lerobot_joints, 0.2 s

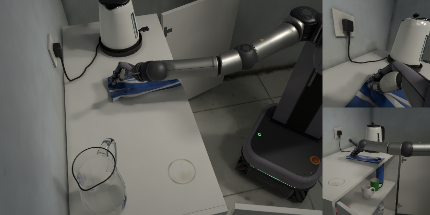R joints 87 18 -90 35 46 -42 109, 565 -657 830, 50 -50 -71, -59 -79 14, 0, tips 12 30 106, 19 42 105, 3 40 106, -11 39 103. Torso joints 586. Camera 1132 -78 1654, -52 -34 -78, -54 84 -1
{"j1.pos": 86.7, "j2.pos": 17.7, "j3.pos": -90.5, "j4.pos": 35.3, "j5.pos": 46.1, "j6.pos": -42.4, "j7.pos": 108.7, "grip.pos": 0, "thumb_x.pos": 11.9, "thumb_y.pos": 29.9, "thumb_z.pos": 105.5, "index_x.pos": 18.8, "index_y.pos": 41.7, "index_z.pos": 105.4, "middle_x.pos": 2.6, "middle_y.pos": 39.8, "middle_z.pos": 105.7, "ring_x.pos": -10.6, "ring_y.pos": 38.7, "ring_z.pos": 102.6, "t1.pos": 585.9}

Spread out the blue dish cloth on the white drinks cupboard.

{"j1.pos": 87.7, "j2.pos": 17.2, "j3.pos": -89.8, "j4.pos": 37.5, "j5.pos": 46.4, "j6.pos": -41.3, "j7.pos": 106.6, "grip.pos": 52, "thumb_x.pos": 12.4, "thumb_y.pos": 3.9, "thumb_z.pos": 105.5, "index_x.pos": 20.2, "index_y.pos": 74.3, "index_z.pos": 107.4, "middle_x.pos": 1.6, "middle_y.pos": 74.6, "middle_z.pos": 108.3, "ring_x.pos": -13.7, "ring_y.pos": 74.2, "ring_z.pos": 105.3, "t1.pos": 585.9}
